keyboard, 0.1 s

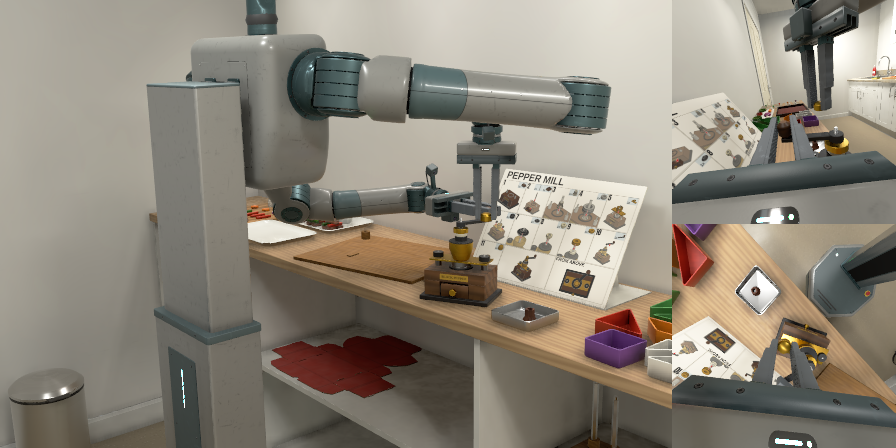R 331 389 1779, 0 100 0, -96 0 29, 24. L 361 404 1872, 59 0 -80, -80 0 -59, 22. Base. Camera 607, -1 22 98, 100 3 0

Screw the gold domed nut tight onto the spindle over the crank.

R> a6 r1 w9 q3 x14 L> x13
